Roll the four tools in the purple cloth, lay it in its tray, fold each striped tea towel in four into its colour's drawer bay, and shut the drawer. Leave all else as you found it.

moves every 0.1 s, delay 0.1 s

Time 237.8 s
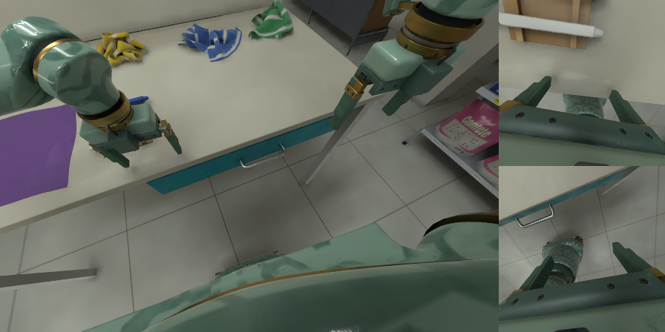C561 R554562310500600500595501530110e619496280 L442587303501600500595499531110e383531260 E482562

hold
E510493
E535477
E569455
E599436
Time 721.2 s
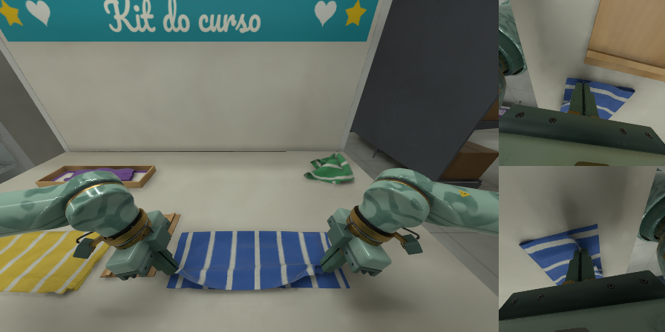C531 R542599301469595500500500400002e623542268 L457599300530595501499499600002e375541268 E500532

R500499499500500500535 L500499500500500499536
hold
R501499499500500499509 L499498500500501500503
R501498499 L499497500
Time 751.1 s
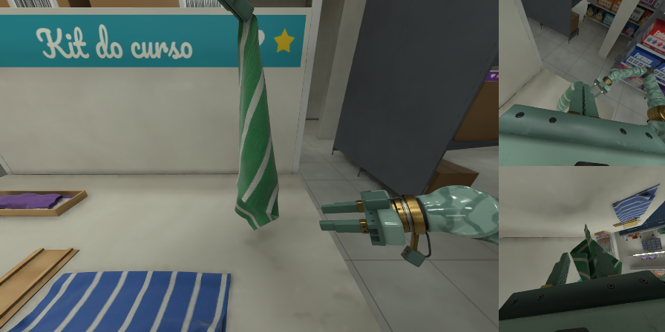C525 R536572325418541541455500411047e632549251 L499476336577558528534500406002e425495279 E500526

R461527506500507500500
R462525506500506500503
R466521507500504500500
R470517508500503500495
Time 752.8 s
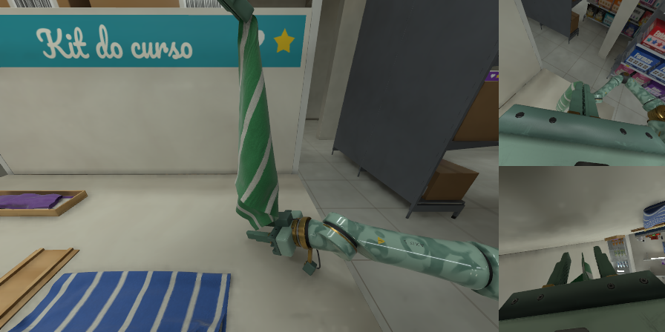C525 R501591338423541549446500416044e609564280 L499476336577558528534500406002e425495279 E500526

hold
hold
hold
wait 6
R498497500500500500494
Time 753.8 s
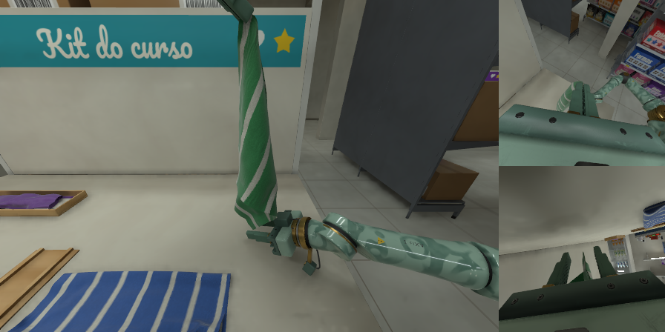C525 R501591338423541549446500416044e609564280 L499476336577558528534500406002e425495279 E500526

R497495500500500500486
R496494501
R497495500
R498497500
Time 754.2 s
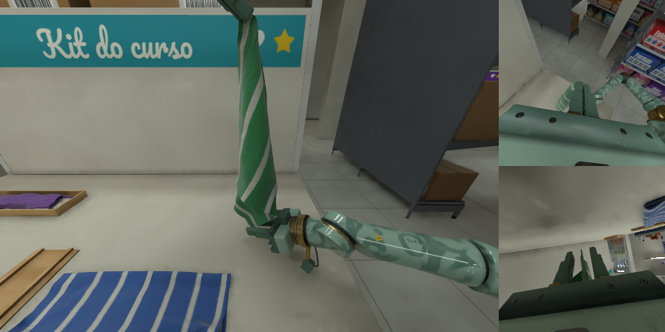C525 R500590339423541549446500416030e608563281 L499476336577558528534500406002e425495279 E500526

hold
hold
R500499499500500500491
hold
hold
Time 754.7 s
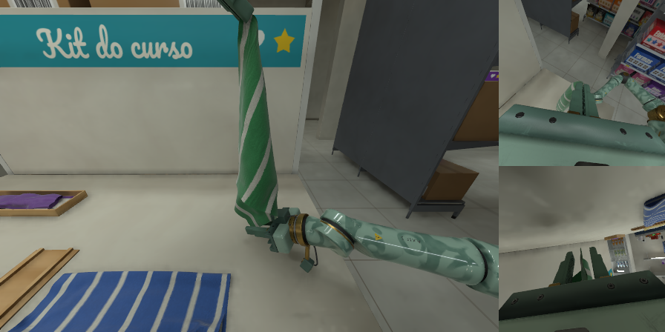C525 R500589339423541549446500416021e608563281 L499476336577558528534500406002e425495279 E500526

hold
R500500500500500500490
hold
hold
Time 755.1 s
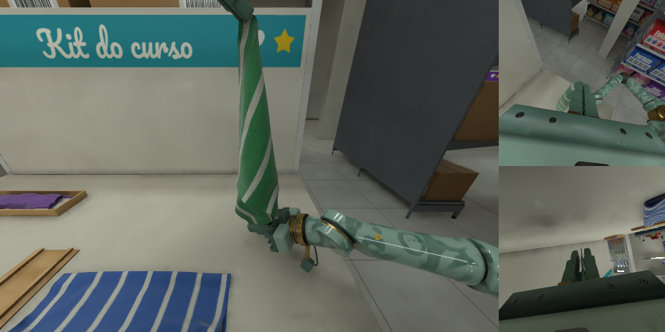C525 R500590339423541549446500416011e608563281 L499476336577558528534500406002e425495279 E500526

R500499499500500500496
hold
R500499499500500500497
hold
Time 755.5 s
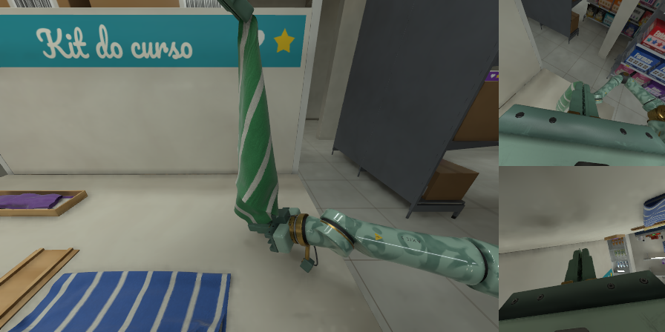C525 R500589339423541549446500416002e608563281 L499476336577558528534500406002e425495279 E500526

hold
hold
hold
hold
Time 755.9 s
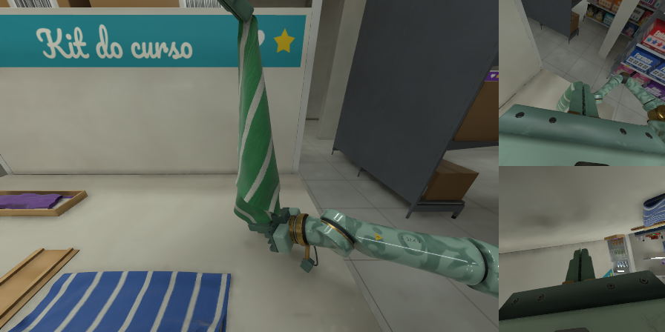C525 R500589339423541549446500416002e608563281 L499476336577558528534500406002e425495279 E500526

hold
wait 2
R504498502501500499500 L494501503501500501500
R509497504502500497500 L488503506502500502500
R514495506503499496500 L482505509503501503500
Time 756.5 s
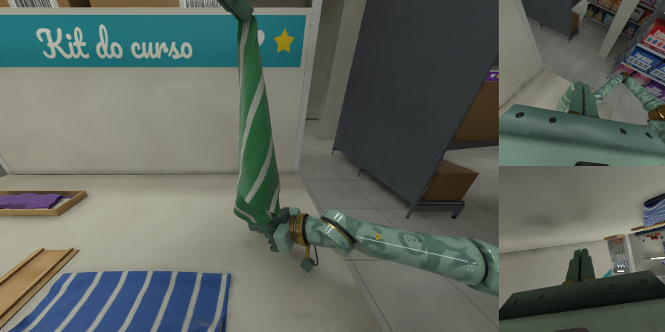C525 R501589340423541549446501416002e609561281 L498477337576558529534501406002e424495279 E500526

R518494508503499495500 L478506511504501504500
R521493510504499494500 L475508513504501505500
R523491512504499492500 L472510515505501505500
R523490513505499492500 L470512516505501506500
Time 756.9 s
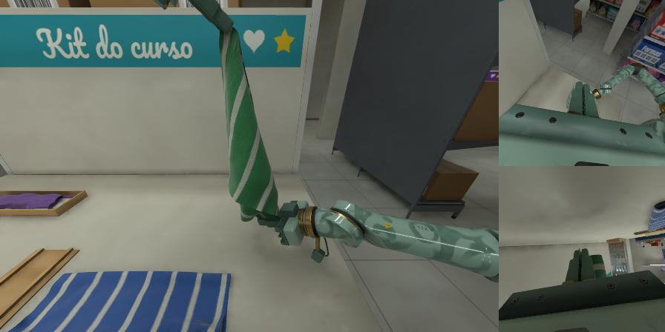C525 R508587343425544550448508415002e612556279 L490479342574560530533507406002e422496280 E500526

R523489514505499492500e505476497 L469513516506501506500
R523488514504499492500 L472513515505501506500
R522487513504498491500 L474513514505501506500
R520487513504498491500 L475514515505501506500
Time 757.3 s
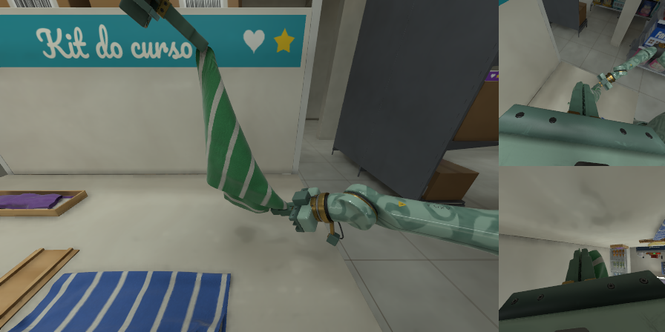C525 R517583349430549552451520415002e615546278 L477485349569564534530517406002e418498280 E500526

R519486513504498492500 L475516515505502506500
R519485514504498492500 L475517514505502506500
R520483516504498491500 L474518513506501506500
R519480516504498491500 L474519513506501506500
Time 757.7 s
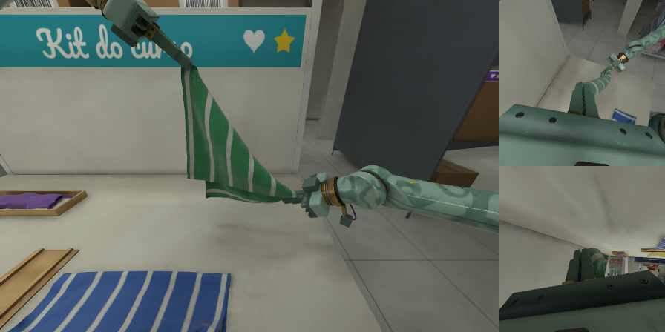C525 R526577355435554553456530415002e615541276 L467492355565567537525526407002e415501281 E500526

R517479516504497491500 L474521515505502506500
R516478517504497491500 L476522515505502507500
R516477517504497491500 L478523515505501507500
R515476517504497490500 L479525515506501507500
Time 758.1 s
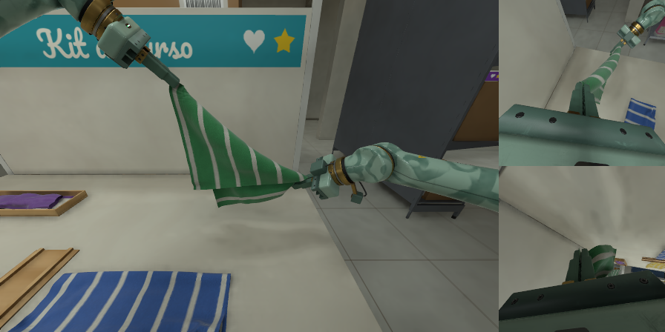C525 R534569362440559553464540416002e614536277 L456501362559570541520536409002e410505282 E500526

R513474517504496489500 L480527516506502507500
R512473517504496489500 L481530517506502507500
R511471517503496490500 L483532518505502508500
R510471516503496490500 L484531517505502508500
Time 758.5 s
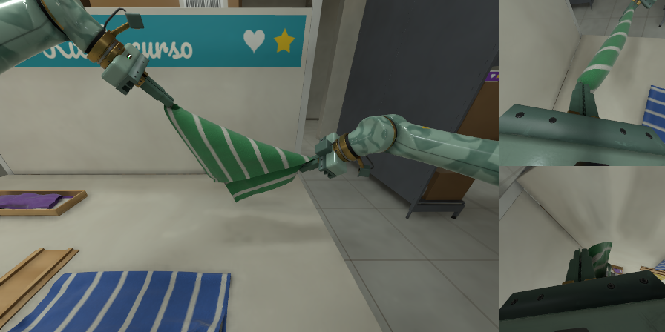C525 R540557370447566553478550416002e608528281 L446515370552572546513546412002e405512284 E500526

R509472516503496491500 L485528516505502507500
R509474515503496491500 L485526514505501506500
R508474514502496491500 L487525513504501506500
R506475512502497492500 L489524512503501506500
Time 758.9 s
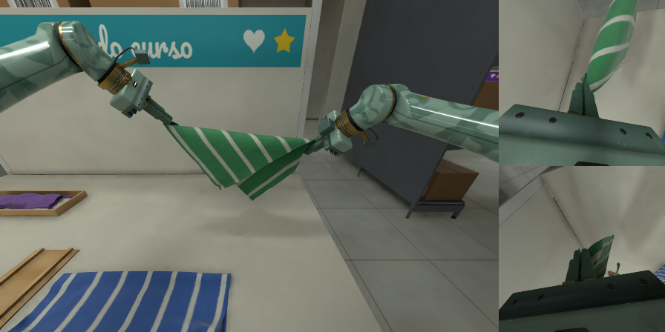C525 R544547376452570553488555417002e601523284 L441526376547574549506552415002e403517285 E500526

R505477511502497493500 L491522511503501505500
R504483509502497495500 L493517508503501504500
R502488506501498496500 L494511504502501503500
L497505501
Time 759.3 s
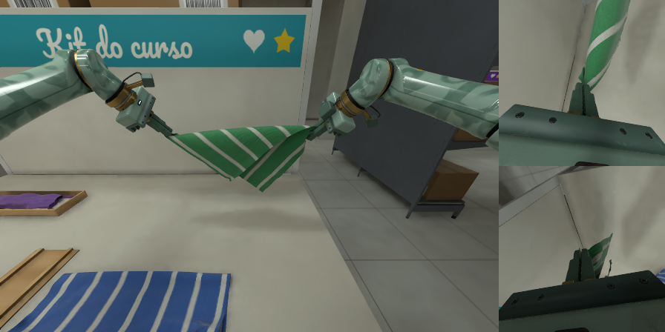C525 R546538381456573552498557418002e592518287 L437535381543575551501556417002e402521286 E500526

hold
hold
hold
hold
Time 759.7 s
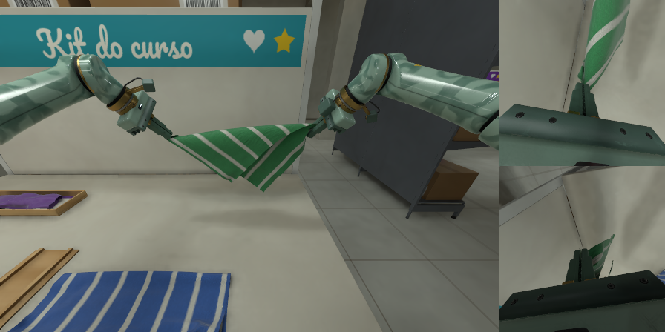C525 R546537382457574552500557418002e590517288 L436537382542575551500556417002e402522286 E500526

hold
hold
hold
hold
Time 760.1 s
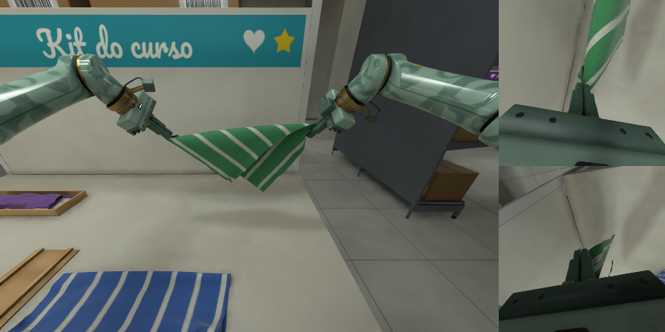C525 R546537382457574552500557418002e590517288 L436537382542575551500556417002e402522286 E500526

hold
hold
hold
hold
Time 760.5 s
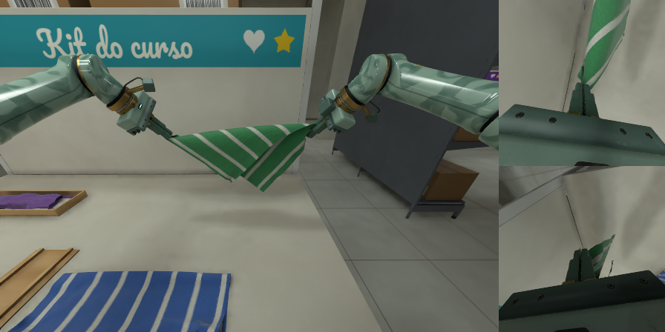C525 R546537382457574552500557418002e590517288 L436537382542575551500556417002e402522286 E500526

R500505500 L500504501
R499512501499500500500 L500511503499500501500
R498519503498500500500 L501517504498500501500
R497522504498500500500 L501520504498500500500
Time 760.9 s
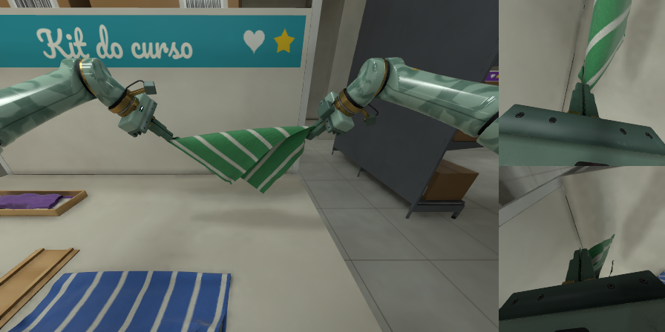C525 R546539383458574552500557418002e590518288 L436539382542575551500556417002e402523287 E500526

R498522502498500500500 L500520502498500500500
R498522499497500500500 L500519500498500500500
R499520493497500500500 L500518493498500500500
R500519486497500500500 L500518486498500500500
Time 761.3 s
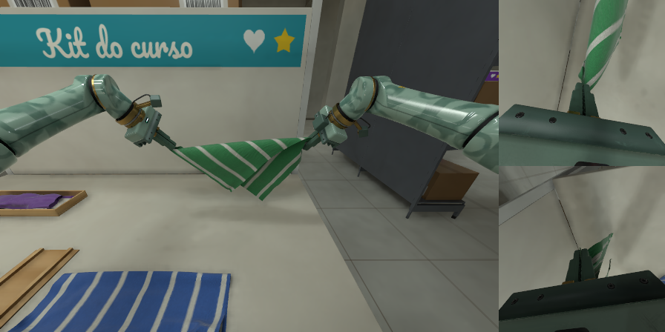C525 R545550383458577548499553415002e591523290 L437549383542577548500553415002e401528288 E500526

R500518479 L499516478497500500500
R501517474498499500500e525501486 L500515473497500500500
R501517471497499500500 L500515470497500500500
R500517469496500501500 L500515469497500500500
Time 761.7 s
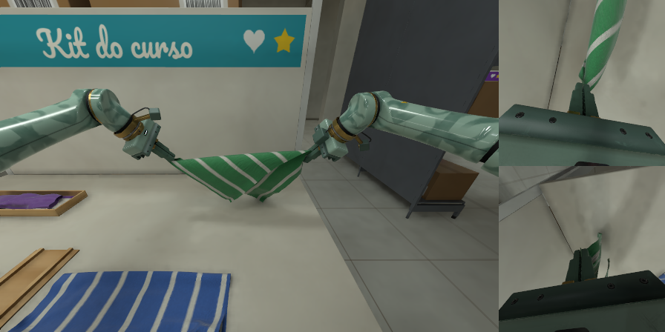C525 R545558376458578547499551414002e599524286 L437556376542579546500550413002e393531283 E500526

R500518466 L500516467497501500500
R501518464497499500500 L501517466497501500500
R501518464497499500500 L501518466497500500500
R500519467496500500500 L500518467497500500500
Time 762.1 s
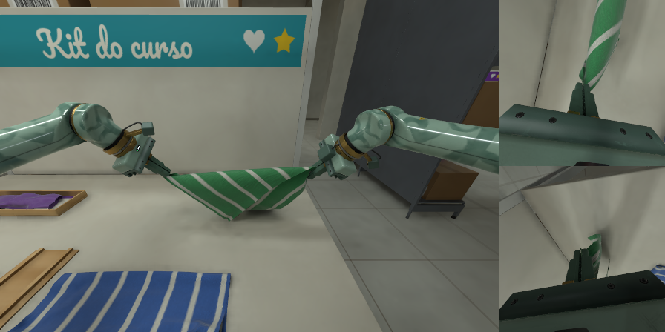C525 R545566361457579543499548412002e611527277 L437564361542580543501547412002e381535273 E500526

R500521469496500500500 L500520469497501500500
R500523469497499500500 L500523470496501500500
R500525470497499500500 L499525470
R500526471497500500500 L499526470497500500500
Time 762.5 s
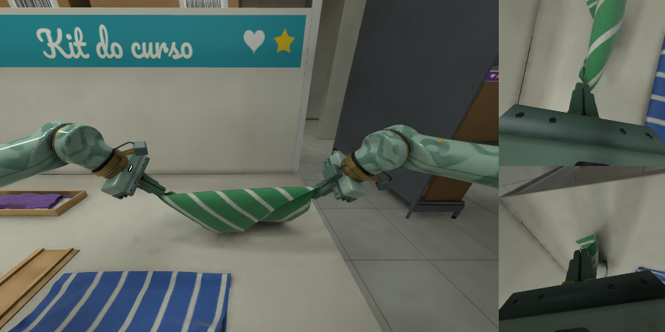C525 R545574349457581540499544410002e616529273 L437572350542582540500544410002e376538267 E500526

R500526473497500500500 L499526471497500500500
R500525475497500500500 L499525473497500500500
R500527476497499500500e508508492 L500525475497500501500
R500528476497499500500e507507493 L500527476496500501500e493505487
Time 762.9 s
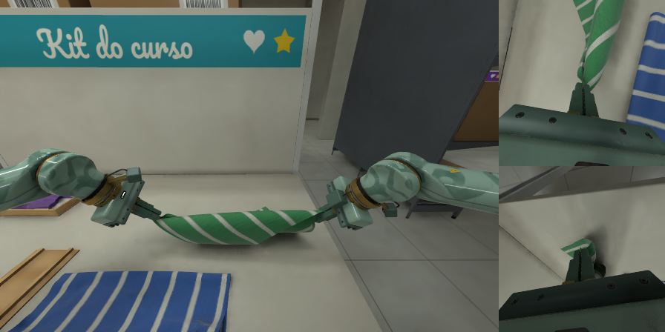C525 R545586338457582537499541409002e621534269 L437583338542583537501540409002e370543260 E500526

R500527477496500500500 L500528477496501500500e493505487
R500525479496500500500 L499526479497501500500e494506488
R500520484 L499521483497500500500
R500514489498500500500 L500514488
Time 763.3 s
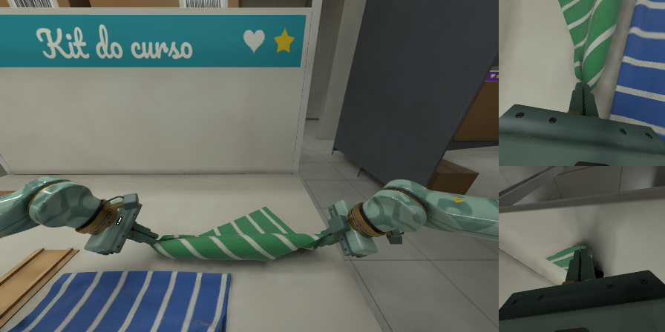C525 R545598328457584533499536407002e624538266 L437596328542585532500536407002e367546254 E500526

R500507493 L500507494
hold
hold
hold
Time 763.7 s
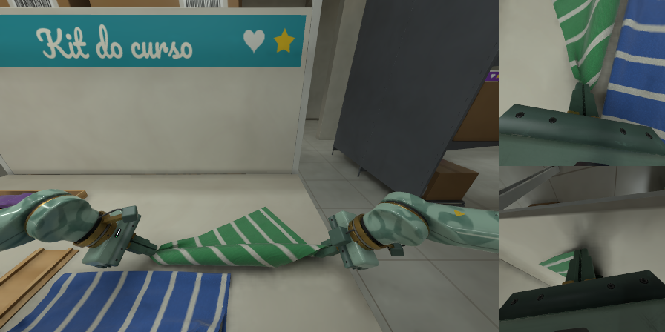C525 R545601326457585532499535406002e624538265 L437598326542585531500534406002e367547253 E500526

hold
R500500500500500500518
hold
hold
hold
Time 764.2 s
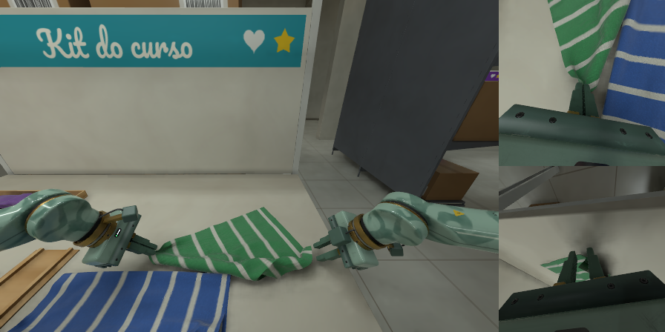C525 R545601326457585532499535406020e624538266 L437598326542585532500535406002e367547253 E500526

R500499499500500500516
hold
R501498499
R508494498
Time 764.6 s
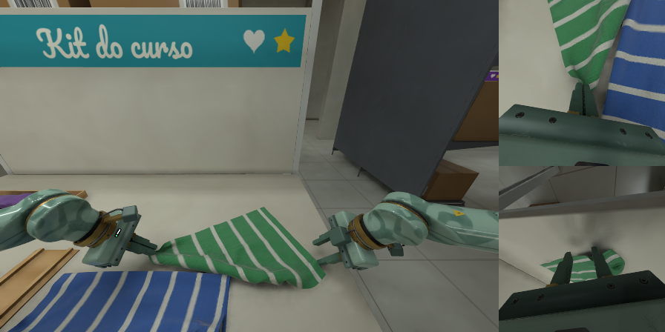C525 R545601326457585532499535406036e624538265 L437598326542585532500535406002e367546253 E500526

R517488497
R522483496 L500499499
R523479496
R517474499
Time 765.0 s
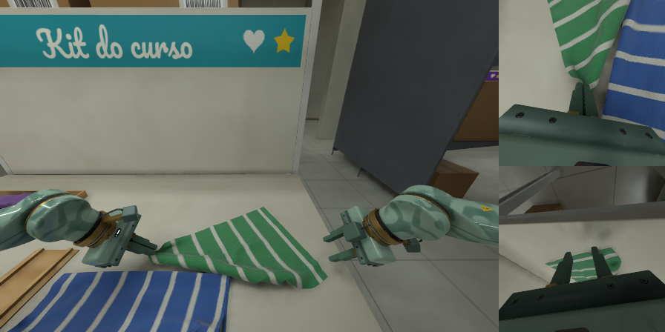C525 R553595324457585532499535406036e629538258 L437598326542585532500535406002e367547253 E500526

R510470504
R506472508
R503478510
R497488514499500500500
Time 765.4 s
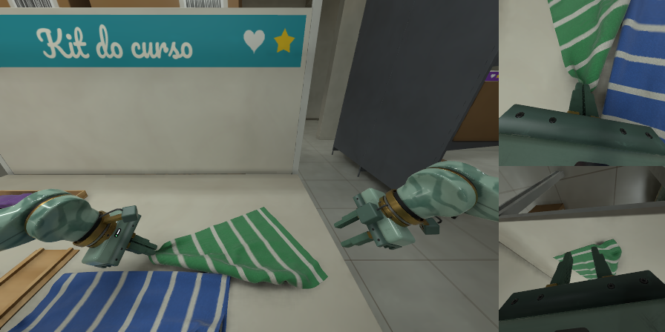C525 R556583327457585532499535406036e629535257 L437598326542585532500535406002e367547253 E500526

R490496518498501500500e488491519
R482500522496503500500e481488527
R475500525494504500500e475489533
R469500527493505500500
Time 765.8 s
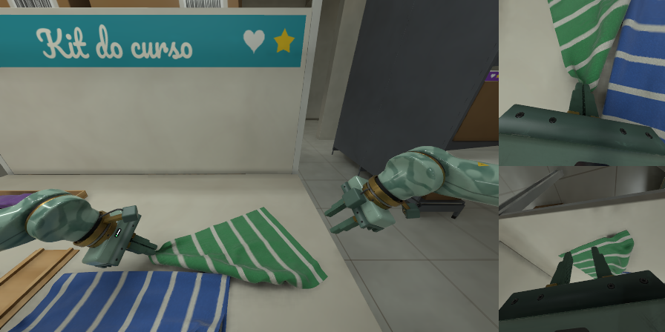C525 R551583335458586529497530405036e624532264 L437599326542585532500535406002e367547253 E500526

R466499528493505500500
R467497528493505500500
R469497527493505500500
R471500526494504500500
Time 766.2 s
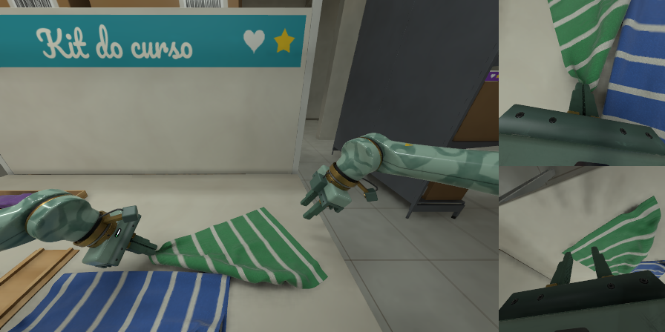C525 R537582347460589521490519402036e609529280 L437598326542585532500535406002e367547253 E500526

R472505525495504501500
R472511525495504501500
R472515525495504501500
R472518525495504501500
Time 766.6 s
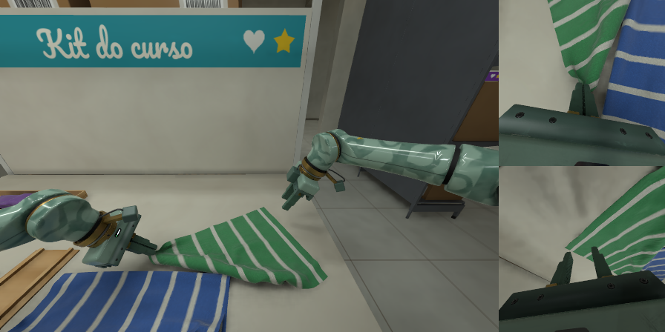C525 R525585358460590515485510402036e593530291 L437598326541585532500535406002e367547253 E500526

R474519525496504500500
R476518523496503500500
R480516519497503500500
R485512514498503501500
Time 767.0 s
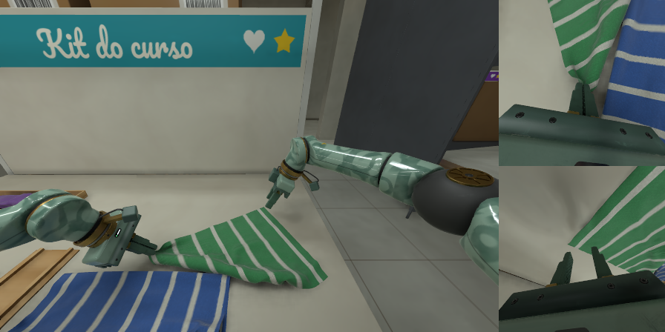C525 R513594369460591510480501402036e568539299 L437599326542585531500534406002e367547253 E500526

R491508509499502500500
R496504505
hold
hold
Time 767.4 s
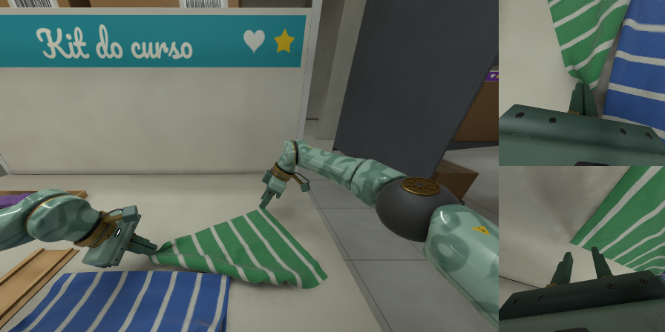C525 R511596371460591509478500402036e561541300 L437598326542585532500535406002e367547253 E500526

hold
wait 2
R501499500
hold
hold
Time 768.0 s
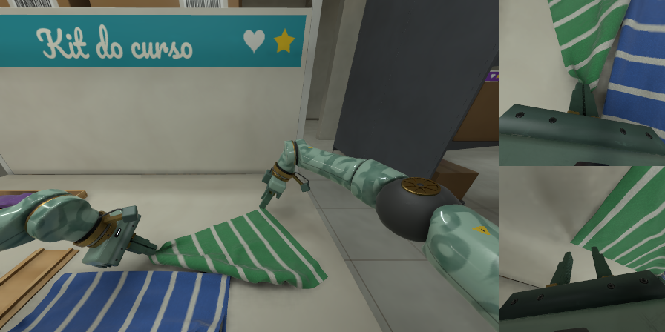C525 R511596371460591510478501402036e561542300 L437598326542585531500535406002e367547253 E500526

R500499499
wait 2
R499502499
R498506499500501500503
R497509498
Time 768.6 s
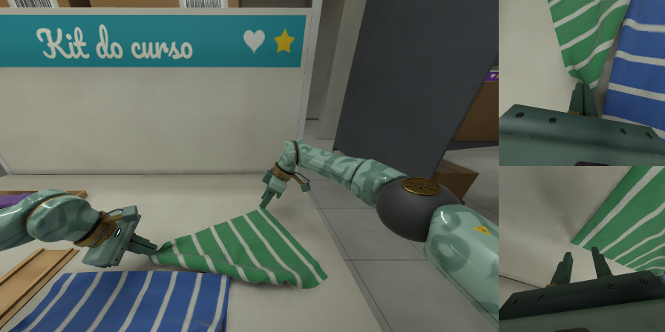C525 R511597371460591510478501403036e561542300 L437598326542585532500535406002e367547253 E500526

R497510498500502501496
R498511498500502501500
R499510498499502500500
R499508498
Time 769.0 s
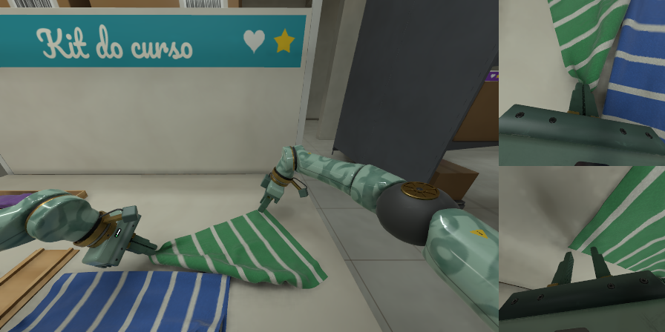C525 R510601371460591510475500403033e562544300 L437598326542585532500535406002e367547253 E500526

R498506498500501500500
R500503499
hold
hold
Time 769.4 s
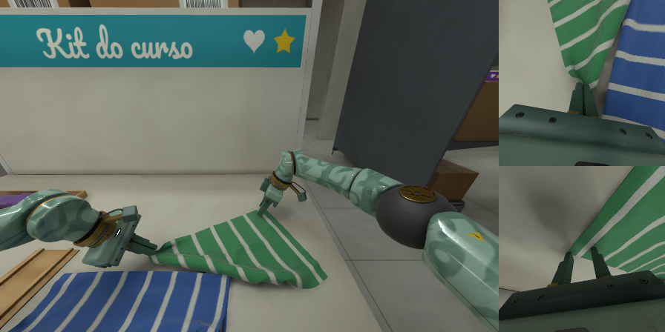C525 R509604371460591511474500403033e562545300 L437598326542585532500535406002e367547253 E500526

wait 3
R500501500
R500502500
R500502499
R500503499
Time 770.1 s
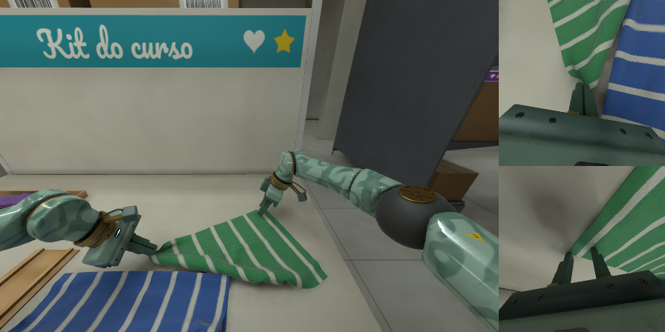C525 R509604371460591511474500403033e562545300 L437598326542585532500535406002e367547253 E500526

hold
R500503499500500500494
hold
hold
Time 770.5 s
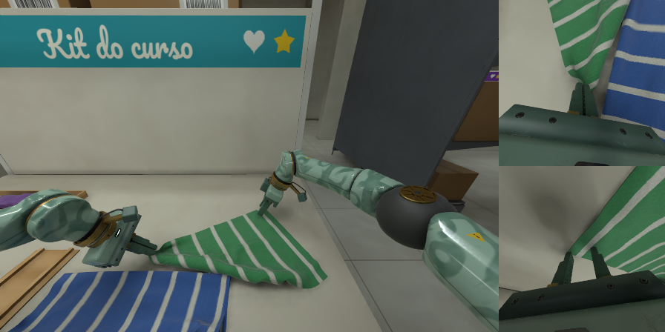C525 R509604371460591511474500403032e562545300 L437599326542585532500535406002e367547253 E500526

hold
R500503500499500499495
hold
R500504499500500500495
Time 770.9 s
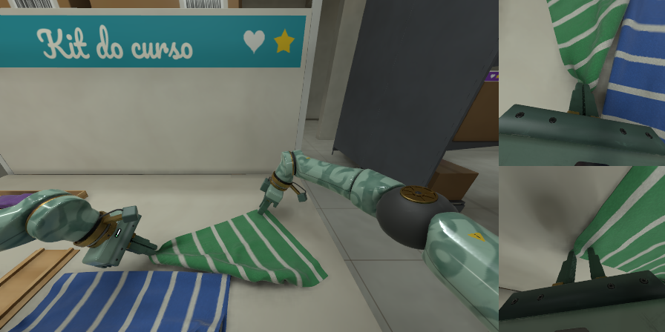C525 R509604371460591511474500403023e562545300 L437598326542585532500535406002e367547253 E500526

R500503499
R500503499500500500495
hold
R500503499500500500496
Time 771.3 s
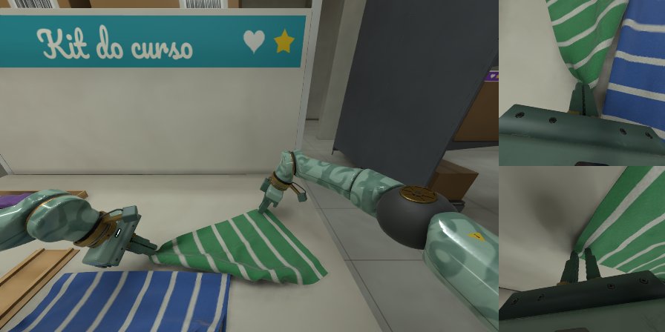C525 R509604371460591511474500403013e562545300 L437598326542585532500535406002e367547253 E500526

hold
R500503500499500499497
hold
R500504499500500500495
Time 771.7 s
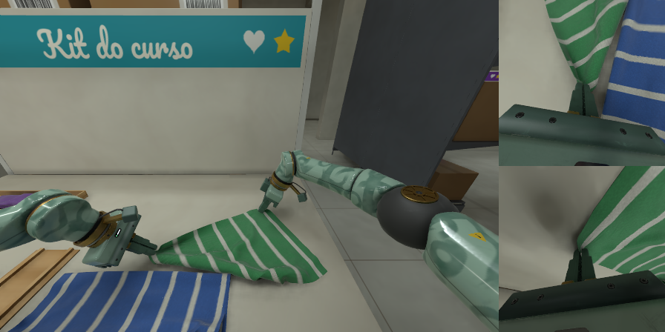C525 R509604371460591511474500403003e562545300 L437598326542585532500535406002e367547253 E500526

hold
R500503499
hold
hold
hold
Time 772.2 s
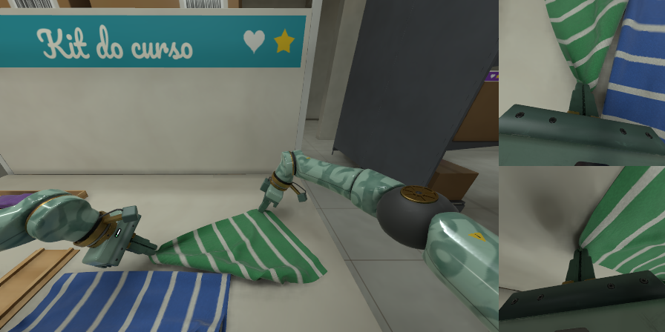C525 R509604371460591511474500403002e562545300 L437598326542585532500535406002e367547253 E500526

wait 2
R500497498 L501496501499500500500
R501490497500499499500 L503491502498501500500
R503480496 L504486503498501500500
R505473495501498499500 L504482503498500500500
R506471494501498499500 L505479503498500500500
